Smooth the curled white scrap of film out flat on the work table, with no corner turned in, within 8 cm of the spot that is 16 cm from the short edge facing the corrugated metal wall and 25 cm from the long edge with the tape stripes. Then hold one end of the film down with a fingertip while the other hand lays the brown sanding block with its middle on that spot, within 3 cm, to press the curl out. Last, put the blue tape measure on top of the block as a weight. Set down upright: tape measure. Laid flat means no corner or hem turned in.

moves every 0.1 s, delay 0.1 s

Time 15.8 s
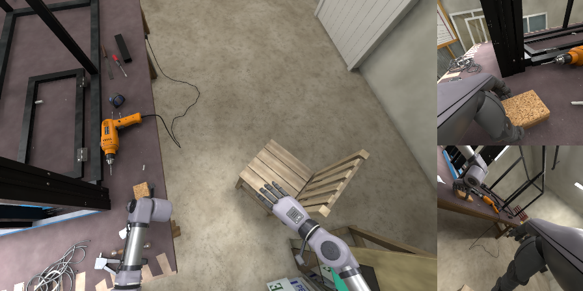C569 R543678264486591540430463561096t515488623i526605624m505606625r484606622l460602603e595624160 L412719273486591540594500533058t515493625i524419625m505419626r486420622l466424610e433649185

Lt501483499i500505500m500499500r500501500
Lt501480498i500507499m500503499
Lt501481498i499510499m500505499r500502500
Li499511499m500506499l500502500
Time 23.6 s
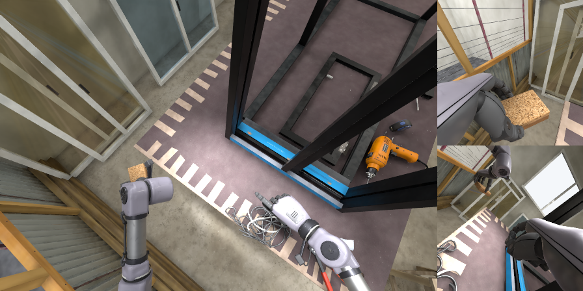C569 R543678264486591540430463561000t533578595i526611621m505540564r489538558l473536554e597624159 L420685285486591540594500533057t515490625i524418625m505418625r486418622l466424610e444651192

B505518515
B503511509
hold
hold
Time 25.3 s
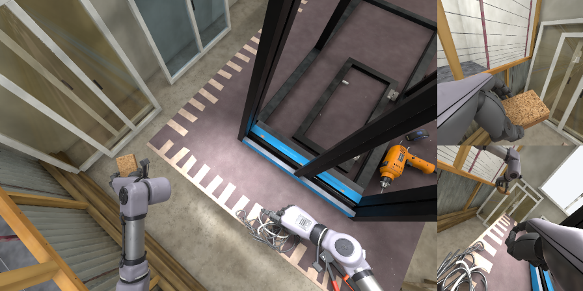C569 R552690250479596517421473555000t533578595i526611621m505540564r489538558l473536554e604619163 L411677293472577557594510532057t515490625i524418625m505418625r486418622l466424610e440651192

R539514472487492506500 L486476517515504512500
R545510474488495507500 L488475517514505512500
R548506479490499507500 L491474515514506512500
R550504485493503507500 L493474516514507512500
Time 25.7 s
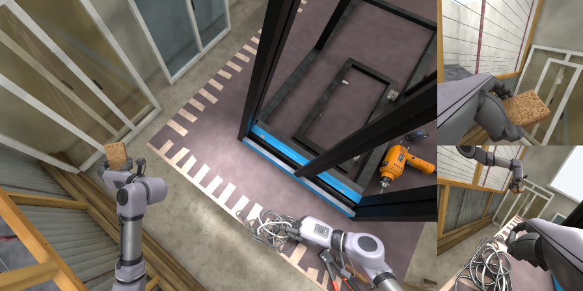C569 R567696238469595496418476551000t533578595i526611621m505540564r489538558l473536554e613611167 L405667301465559573594519530057t515490625i524418625m505418625r486418622l466424610e438651191

R553503490496507506500 L495473515514508512500
R554504494498511504500 L497473515513508512500
R552506496500514501500 L500474514512509511500
R552509497502516499500 L502474514512510511500
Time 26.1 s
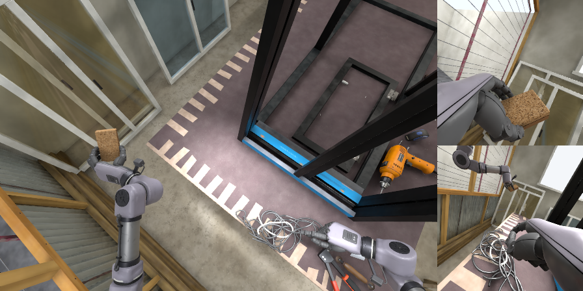C569 R591697233459591493426472562000t533578595i526611621m505540564r489538558l473536554e620604170 L402653309466535587592531523057t515490625i524418625m505418625r486418622l466424610e436650191

R549511495502517497500 L504475512511511511500t500482498i500511499m500504500r500503499
R548513492502518495500 L507475512510512511500
R544513489501518493500 L510477511509513510500
R544514487500518492500 L512478511509514511500
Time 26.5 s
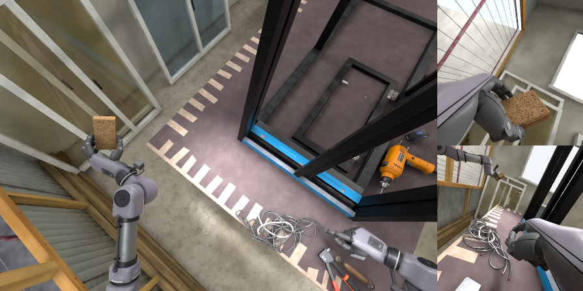C569 R609701231462592504440472575000t533578595i526611621m505540564r489538558l473536554e620604169 L404644314475519595590540515057t514490625i524418625m505417626r486418621l466424610e434650190

R542514483500517492500 L513480510508514511500
R541514480499517491500 L515483509507514510500
R541514476498517491500 L518485508505515510500
R541513473498516490500 L520487507504516510500
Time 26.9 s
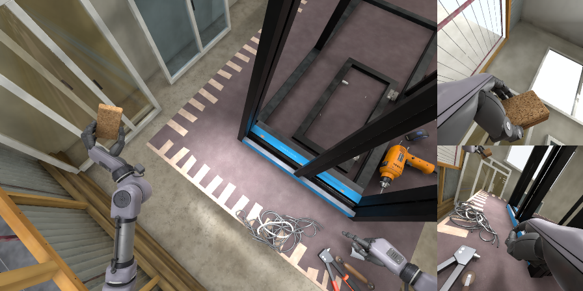C569 R629706224476596512459478589000t533578595i526611621m505540564r489538558l473536554e618603165 L412634319496505600584554501057t514490624i524418625m505417626r486418621l466424610e431650189

R538512470497516490500 L520490506503516509500
R537512467496515490500 L521492506501517509500t502482498i500511499r499503500
R533510467496514491500 L522496505499517509500
R526508471496512492500 L522500504498516509500
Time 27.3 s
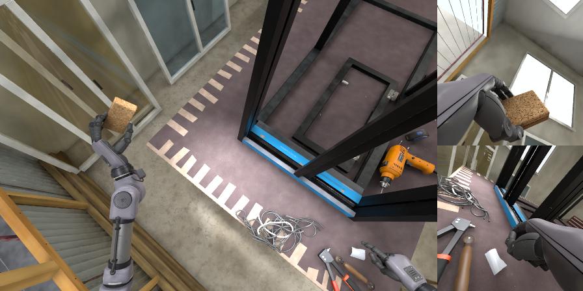C569 R646711211491599512477486596000t533578595i526611621m505540564r489538558l473536554e615604162 L421630321519503598574565483057t514490624i524418625m505417626r486417621l466424610e427649189

R518506478497508494500 L523505503496516509500
R512504486498505496500 L525509502495516509500
R506502493 L526511500494516509500
L526513498493515509500
